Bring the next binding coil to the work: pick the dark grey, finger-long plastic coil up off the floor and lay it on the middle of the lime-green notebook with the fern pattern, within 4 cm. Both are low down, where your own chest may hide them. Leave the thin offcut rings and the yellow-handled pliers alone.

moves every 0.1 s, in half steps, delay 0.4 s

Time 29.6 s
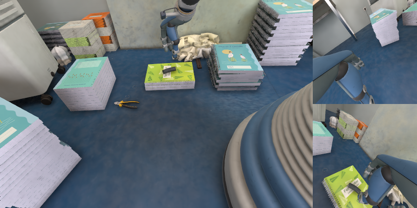C546 R511598449500600500464500593066t527528698i537621700m507621699r478622694e561431439 L471588195500600500599500484153t526517696i537333698m507332700r478331694e498416164

hold
hold
hold
hold
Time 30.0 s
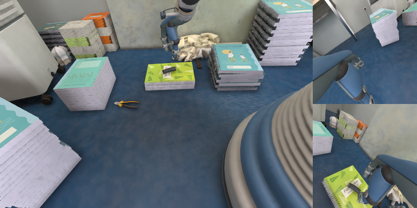C546 R511598449500600500464500593066t527528698i537621700m507621699r478622694e561431439 L471588195500600500599500484153t526517696i537333698m507332700r478331694e498416164

hold
hold
hold
hold
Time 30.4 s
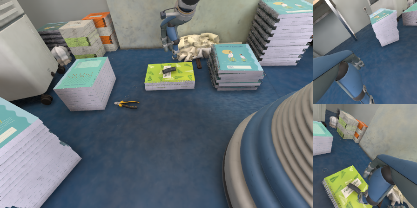C546 R511598449500600500464500593066t527528698i537621700m507621699r478622694e561431439 L471588195500600500599500484153t526517696i537333698m507332700r478331694e498416164

done
